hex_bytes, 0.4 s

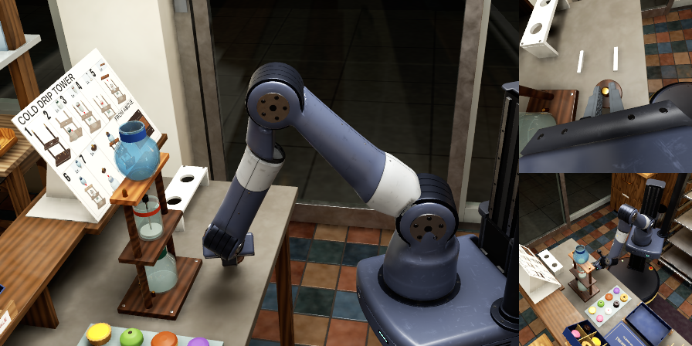R -129 965 1201, -2 71 70, 100 0 3, 15. Base. Camera 1031, -3 53 85, 100 7 0

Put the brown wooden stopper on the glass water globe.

8CC7B96BD800800800FFE800800800
